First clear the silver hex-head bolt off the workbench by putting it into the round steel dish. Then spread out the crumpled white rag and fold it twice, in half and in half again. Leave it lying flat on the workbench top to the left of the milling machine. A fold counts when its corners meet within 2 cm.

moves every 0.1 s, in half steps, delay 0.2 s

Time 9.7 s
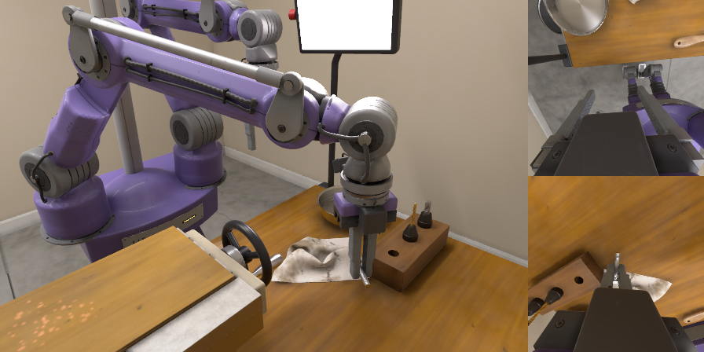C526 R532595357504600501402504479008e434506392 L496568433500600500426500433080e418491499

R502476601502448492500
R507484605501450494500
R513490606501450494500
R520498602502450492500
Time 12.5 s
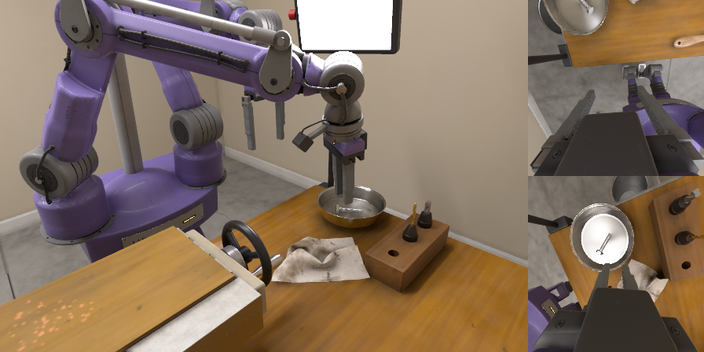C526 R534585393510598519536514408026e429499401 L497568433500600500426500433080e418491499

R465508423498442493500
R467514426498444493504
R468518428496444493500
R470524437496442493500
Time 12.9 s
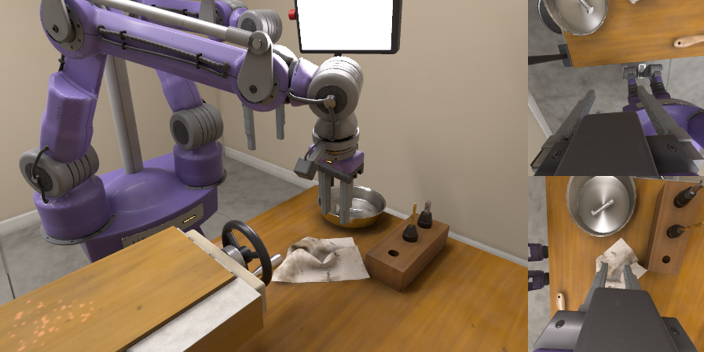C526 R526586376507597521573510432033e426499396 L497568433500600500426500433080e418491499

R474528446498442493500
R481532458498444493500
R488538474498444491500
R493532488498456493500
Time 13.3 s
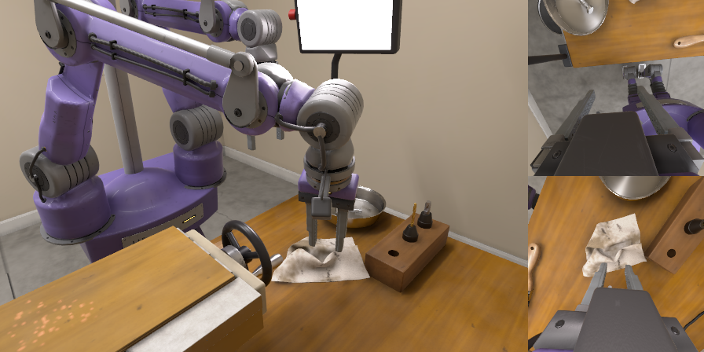C526 R520591362503598521595504469033e427501391 L496568433500600500426500433080e418491499

R497514497499478498500
R500502500
hold
hold
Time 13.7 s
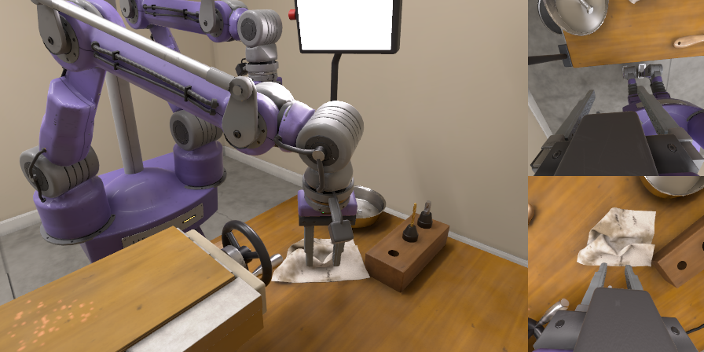C526 R518596360501598521600500495033e429503389 L497568433500600500426500433080e418491500

R501520504
R500540508
R500538508
R501526506
R501518504
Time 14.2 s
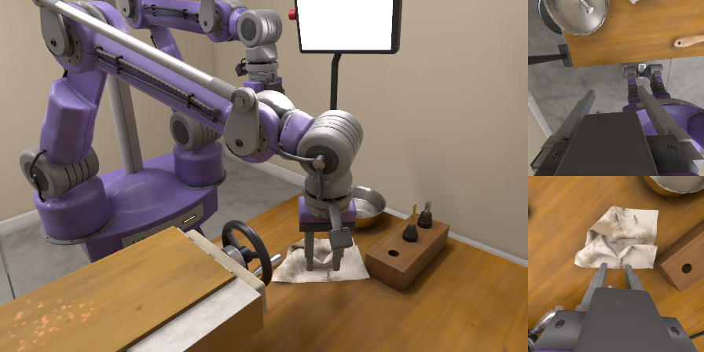C526 R518601361501598521600500495033e430504389 L496568433500600500426500433080e418491500

R501512502500500500493 L498500500500500498492
R500506502 L493502494499500487500
R499502504500500500490 L485506486498502477484
L478508480497502470500
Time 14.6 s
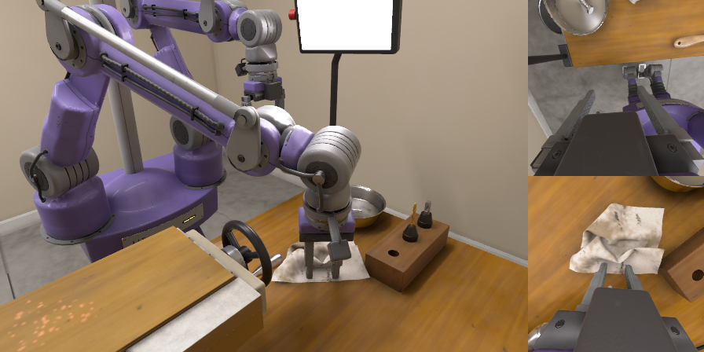C526 R519605362501598521600500495028e431505389 L496568432501600500426501433080e418491500

R501500502500500500491 L476506471497502470492
R501500502 L476506463497502472500
R501500502500500500495 L476508457497502472492
R500500502 L475508453497502470500
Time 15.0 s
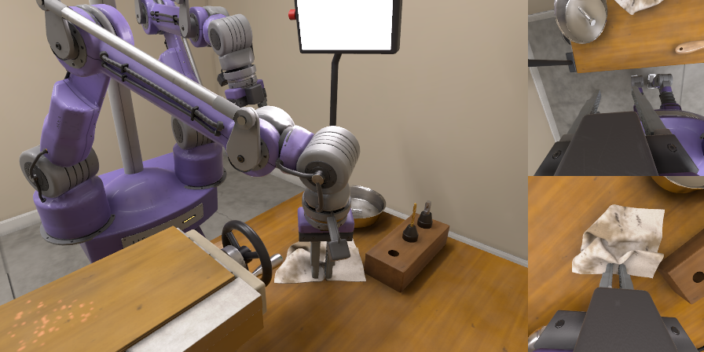C526 R519605362501598521600500495008e431505389 L492569428521598498426515434056e424495517

R500494502 L474506446497502470493
R498468501 L476504440495502472500
R496440501 L478502437495502472492
R491422504 L479502435497502470500
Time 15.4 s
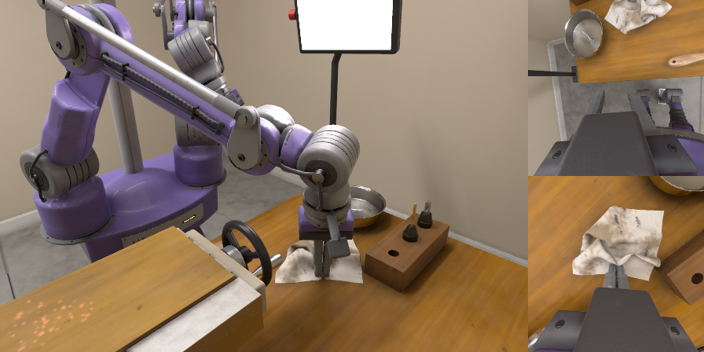C526 R519605363501598521600500495002e431505389 L487571418543590496430530435041e447495521

R488412507500504500500 L483504434497502470495
R483406510495522503500 L487504435497502472500
R480404516493540504500 L489502436497502472500
R477402519490550506500 L493502436497502472500
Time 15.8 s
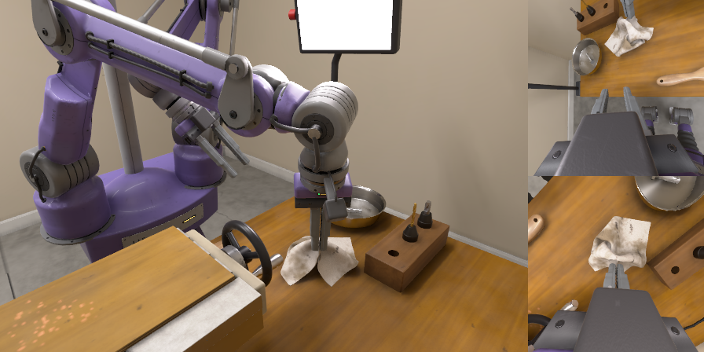C526 R517589364501598521600500493002e425499392 L483572403562578493438543434028e460488504

R472404520490554506500 L497502437497502470500
R472408520490556506500 L502502441499502471500
R472414522492556506500 L505504446498502473500
R474422520492556506500 L512506453497504472500
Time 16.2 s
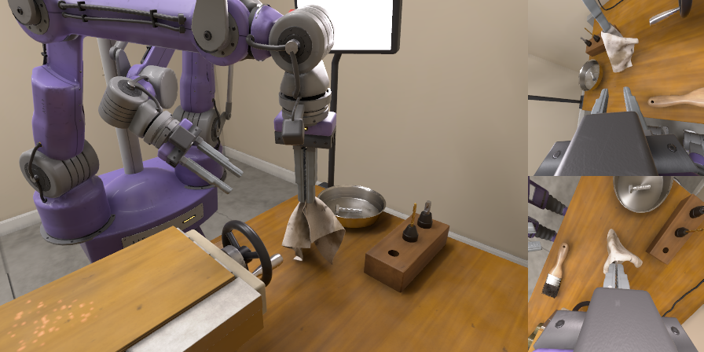C526 R512567368503599513591502459002e414492398 L481572389578562490448554434028e459484479

R479432519490556508500 L516506461497504470500
R482446516490554508500 L519506472497502470500
R485460513492550506500 L521506482497502472500
R492478508495532503500 L514504493
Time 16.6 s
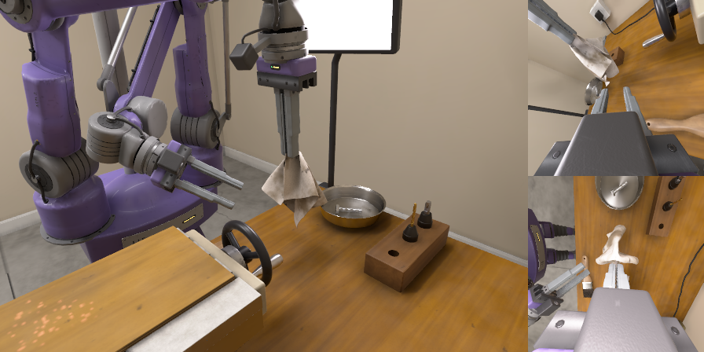C526 R505548373502600503561502421002e406488403 L484573377591540487462565434028e453486455

L504502499499500496500
R502500500500502500500
hold
hold
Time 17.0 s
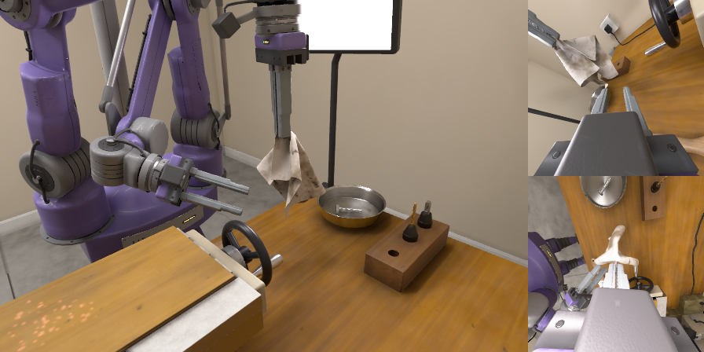C526 R504543374500600500545500411002e405487404 L486574376594531486468567433028e452487450

hold
hold
hold
hold
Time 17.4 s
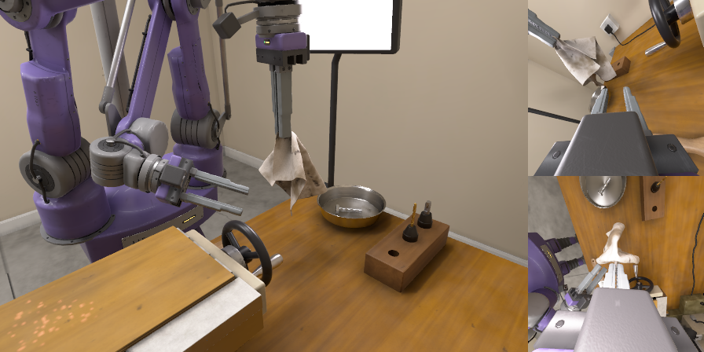C526 R504543374500600500545500411002e405487404 L486574376594531486468567433028e452487450

hold
hold
hold
hold
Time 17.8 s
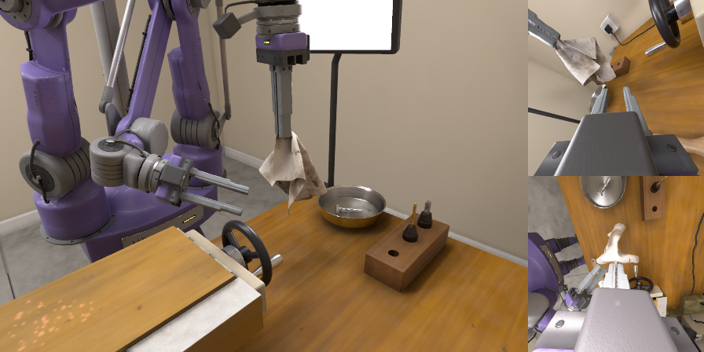C526 R504544374500600500545500411002e405487404 L486574376594531486468567433028e452487450

hold
hold
hold
hold
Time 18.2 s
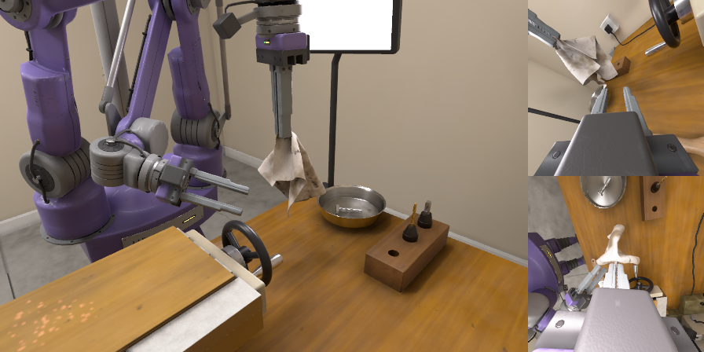C526 R504544374500600500545500411002e405487404 L486574376594531486468567433028e452487450

hold
hold
hold
hold
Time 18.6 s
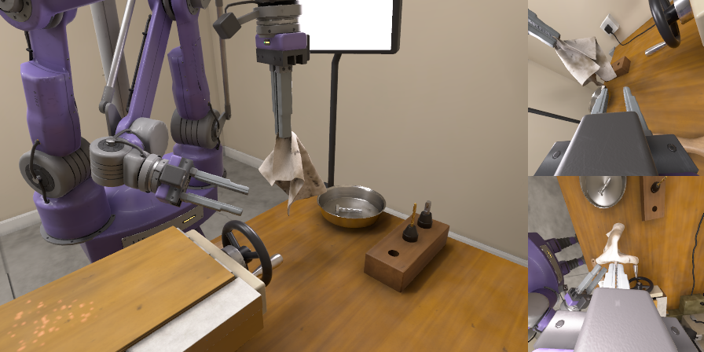C526 R504544374500600500545500411002e405487404 L486574376594531486468567433028e452487450

hold
hold
hold
hold
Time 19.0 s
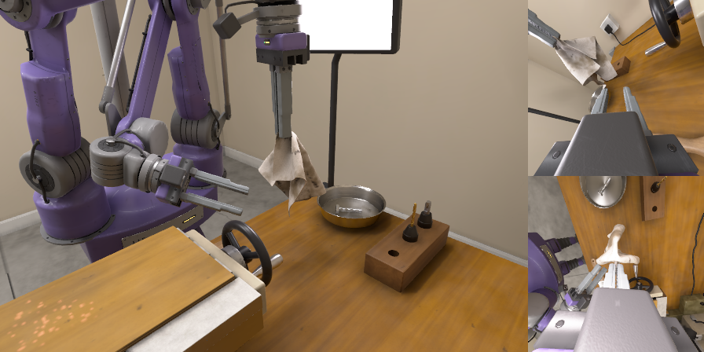C526 R504544374500600500545500411002e405487404 L486574376594531486468567433028e452487450

R503500495500486500500 L507502504515512491500
R507500489500472500500 L516506510527524484500
R511500482500470500500 L523508514531528483500
R512500476500470500500 L529510517531528481497
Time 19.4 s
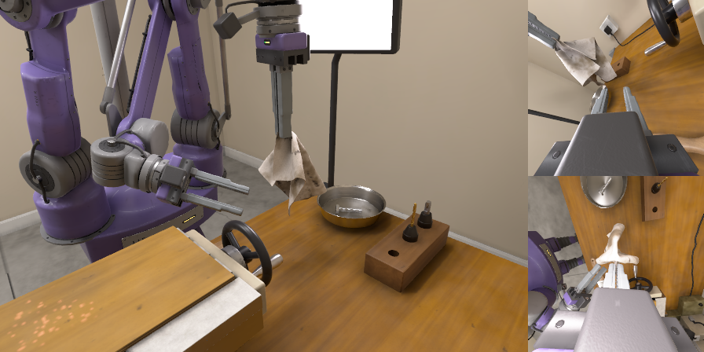C526 R504544373500600500549500413002e405487403 L487574376594529484468571437028e452487450

R515502473500468500500 L531510516531528481500
R515502473500468500500 L534510511531528481500
R514500475498468500500 L535510509531528481500
R514500477498468500500 L532508504529528482500
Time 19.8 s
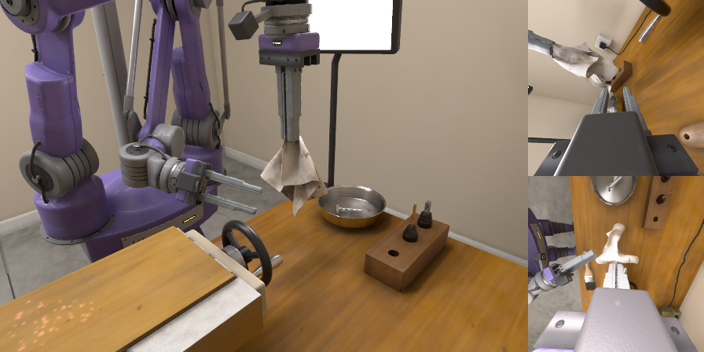C526 R507544368500600500571500429002e411490401 L494577380592521468469589468025e454487450

R511500482500468500500 L527506500529528482500
R507500487500472500500 L521504499529526482500
R503500495500482500500 L510502500517516490500
L502500500505506497500
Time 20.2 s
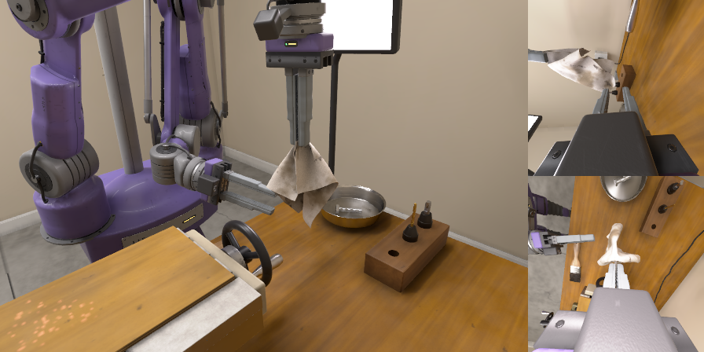C526 R510544364500600500584500446002e414491400 L500578381587517454476597492025e456487451

hold
hold
hold
hold
